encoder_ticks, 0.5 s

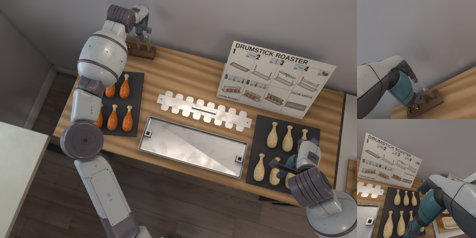R joints 130 19 -58 105 63 -115 71, 701 56 293, 0 0 -100, 100 0 0, 119, tips 21 -13 152, 30 130 154, 6 130 155. L joints -2 121 21 51 118 -53 5, 789 852 202, 0 0 -100, -89 -46 0, 22, tips 21 -27 153, 23 -85 154, 9 -54 92. Torso joints 280. Base. Camera 350 281 1216, 21 18 -96, 64 -77 0
3533,2265,1391,3244,2762,739,2856,119,21,-13,152,30,130,154,6,130,155,2028,3421,2290,2633,3391,1445,2107,22,21,-27,153,23,-85,154,9,-54,92,280,0,0,2048

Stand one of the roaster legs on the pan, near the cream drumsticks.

3533,2264,1391,3243,2762,739,2856,119,21,-13,152,30,130,154,6,130,155,2026,3413,2277,2670,3370,1476,2145,16,21,-31,153,22,-83,154,9,-54,93,280,0,0,2048
